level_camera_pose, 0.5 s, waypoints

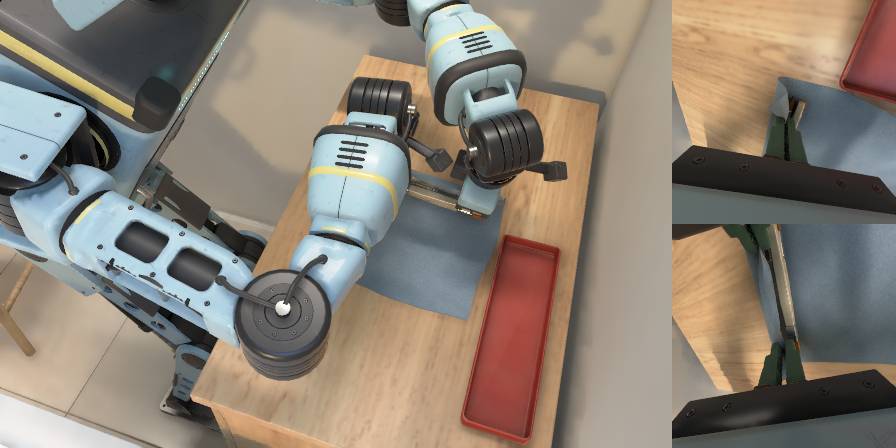R 90 727 664, 19 93 33, -36 37 -86, 7. L 202 728 616, 2 92 40, -35 38 -86, 3. Base. Camera 771, -1 79 61, 100 1 0
R522682416519593533464537414007 L551682404502592540465538414003 B500500500

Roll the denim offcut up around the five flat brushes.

R522682415519593533464537414006 L550682403502592540465538415000
